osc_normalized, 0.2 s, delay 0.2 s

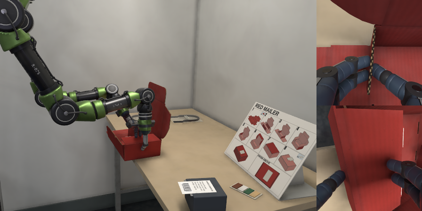R 583 -93 84, -1 51 -86, -3 86 51, 62, tips 0 -43 146, 12 33 146, -12 39 147. L 618 158 66, 49 -3 -87, -5 -100 1, 0, tips 0 8 144, 12 -5 145, -12 -5 146. Base. Camera 234 -1253 553, 34 91 -24, 94 -35 2

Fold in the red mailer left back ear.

[-0.004, -0.001, 0.007, 0.009, -0.011, -0.001, -0.01, 0.000, 0.000, 0.000, 0.000, 0.022, 0.002, 0.000, 0.000, 0.000, 0.000, 0.000, 0.000, 0.000, 0.000, 0.000, 1.00, 0.000, 0.000, 0.000, 0.000, 0.000, 0.000, 0.000, 0.000, 0.000, 0.000, 0.000, 0.000]
